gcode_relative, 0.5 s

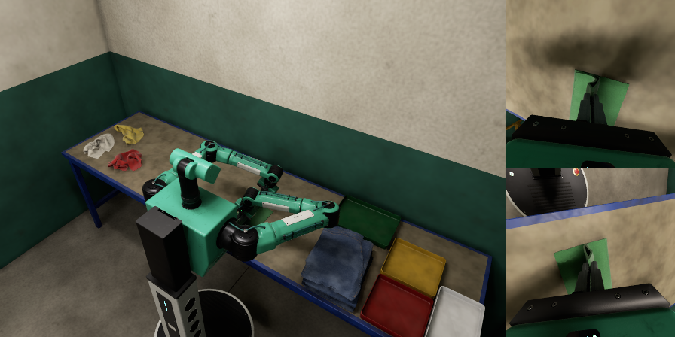R 361 -9 115, 0 35 -94, 1 94 35, 4. L 575 -10 112, 1 36 -93, -1 -93 -36, 4. Base. Camera -639 -777 1470, 64 44 -63, 56 -83 0

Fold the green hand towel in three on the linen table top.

T1 G91 G1 X-0.1 Y35.2 Z37.7 A-7.3 B0.1 C-0.1 S1.5
T2 G91 G1 X0.8 Y35.3 Z39.0 A-7.5 B0.4 C-0.1 S0.0
